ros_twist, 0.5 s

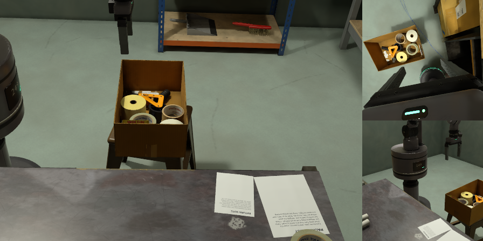R 539 16 957, 5 -1 -100, -5 -100 1, 110. Camera 629 -1285 1697, 6 77 -63, 100 -3 5

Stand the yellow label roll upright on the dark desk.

twist: {linear: {x: 0.012, y: 0.169, z: -0.134}, angular: {x: -0.01, y: -0.08, z: -0.08}}
gripper: {position: 0.110}
